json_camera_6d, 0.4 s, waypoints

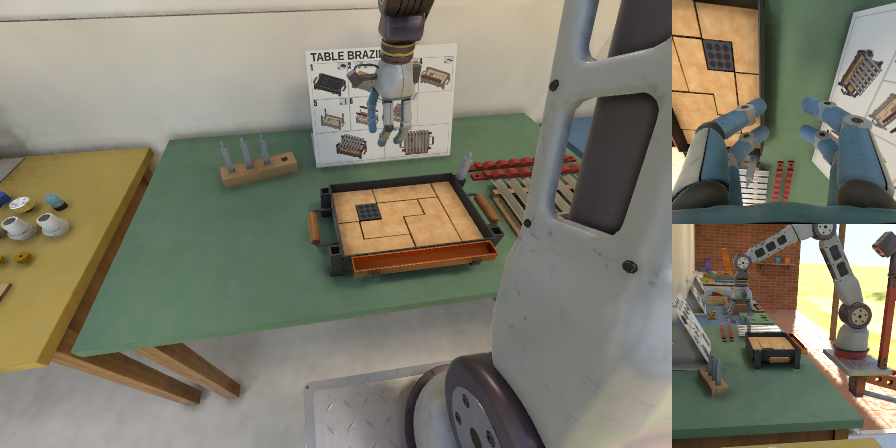R 110 -206 604, 1 64 77, -25 -74 62, 38, tips 18 -27 147, 18 27 147, -18 27 146, -18 -27 146. Base. Camera 503, 0 -65 -76
{"arm": {"position": [0.110, -0.206, 0.604], "rotation": [-0.968, 0.198, -0.157, -0.253, -0.739, 0.624], "gripper": 0.038, "thumb": [0.018, -0.027, 0.147], "index": [0.018, 0.027, 0.147], "middle": [-0.018, 0.027, 0.146], "ring": [-0.018, -0.027, 0.146]}, "base": [0.000, 0.000, 0.000]}

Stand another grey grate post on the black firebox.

{"arm": {"position": [-0.048, -0.224, 0.622], "rotation": [-0.947, 0.244, -0.210, -0.322, -0.724, 0.610], "gripper": 0.039, "thumb": [0.018, -0.028, 0.147], "index": [0.018, 0.027, 0.147], "middle": [-0.018, 0.027, 0.146], "ring": [-0.018, -0.027, 0.146]}, "base": [0.000, 0.000, 0.000]}
